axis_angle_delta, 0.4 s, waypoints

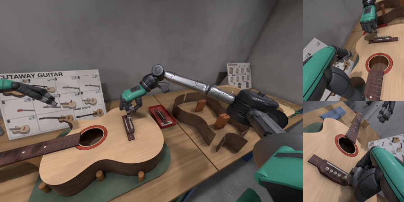R 493 -123 1009, 1 20 -98, 5 98 20, 0, tips 21 44 80, 18 44 123, 6 44 74, -10 40 66, -22 39 60. L 483 154 1102, -6 -27 -96, -53 82 -20, 96, tips 15 12 123, 21 -106 124, 4 -106 125, -13 -107 122, -28 -104 102. Base. Camera 144 -41 1306, 74 -41 -53, -45 -89 6

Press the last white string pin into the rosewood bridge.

right position: -0.1 -0.2 -2.5; thumb: 0.0 0.0 0.0; index: 0.0 0.3 0.1; middle: 0.0 0.0 0.0; ring: 0.0 0.0 0.0; little: 0.0 0.0 0.0
left position: 0.0 0.0 0.0
base: 0.0 0.0 0.0
